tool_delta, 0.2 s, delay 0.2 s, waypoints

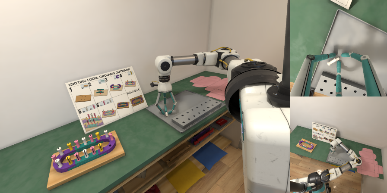R 77 455 690, 0 100 0, 89 0 46, 23, tips 0 -18 199, 15 9 199, -16 10 199. Base. Camera 1271, -5 44 90, 99 11 0

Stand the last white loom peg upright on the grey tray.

R488505466500500462499t500500500i501500500m500499500 B500501499
